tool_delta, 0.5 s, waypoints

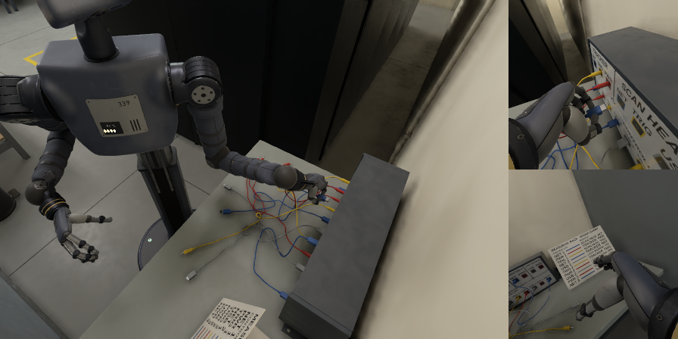R -412 737 354, 89 46 -3, 7 -20 -98, 96, tips 15 -12 123, 21 106 124, 4 106 125, -13 107 122, -28 104 102. L 261 812 542, 41 88 -23, -56 4 -83, 5, tips 18 -33 107, 19 -60 109, 7 -45 62, -11 -43 56, -22 -42 51. Base. Camera 979, 2 77 64, 100 -3 0

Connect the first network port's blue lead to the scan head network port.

R500500500t500500500i500500500m500500500r500500500l500500500 L527499514497500506495t503476484i505523483m500500500r500500500l501501500 B500500500
